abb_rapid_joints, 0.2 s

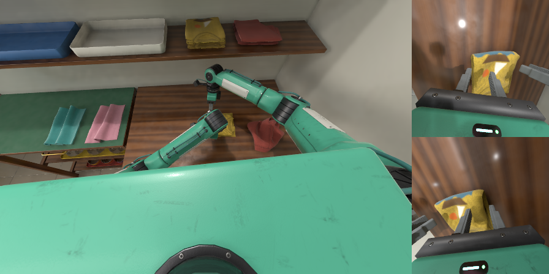R joints 56 18 -68 69 68 -93 -33, 626 -92 834, -21 7 -97, 95 -20 -22, 40. L joints 26 1 -60 101 6 -103 139, 473 -77 842, 34 1 -94, 92 -22 33, 40. Torso joints 716. Base. Camera 118 -8 1486, 44 -5 -90, -11 -99 0
T_ROB_R: MoveAbsJ [56.1,18.1,-67.6,69.0,68.0,-93.0,-32.7], vmax, fine, tool0;
T_ROB_R: g_MoveTo 40.4;
T_ROB_L: MoveAbsJ [26.1,1.3,-60.3,101.0,5.9,-103.4,138.9], vmax, fine, tool0;
T_ROB_L: g_MoveTo 39.7;
Set_torso [716.2];
Set_base [0.0,0.0,0.0];

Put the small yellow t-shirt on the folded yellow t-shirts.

T_ROB_R: MoveAbsJ [57.8,14.1,-69.9,64.0,67.8,-94.5,-39.6], vmax, fine, tool0;
T_ROB_L: MoveAbsJ [23.2,2.7,-57.2,103.3,4.4,-101.9,143.5], vmax, fine, tool0;
